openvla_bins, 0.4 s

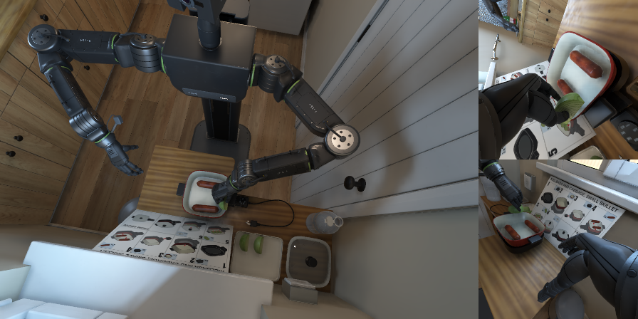R -375 -1 830, 35 17 92, 27 93 -27, 81, tips 13 -10 103, 18 89 104, 3 89 105, -10 90 102, -24 88 86. L -65 157 863, 1 73 68, 99 7 -9, 11, tips 13 -22 104, 13 -55 105, 6 -37 53, -9 -35 47, -18 -35 43. Base. Camera 1007, 6 -30 -95

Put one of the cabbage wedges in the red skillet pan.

128 128 128 128 128 128 255 128 128 128 128 128 128 128 128 128 128 128 128 128 128 128 115 130 167 128 128 131 0 128 128 128 128 128 128 128 128 128 128 128 128 128 128 128 128 128 128
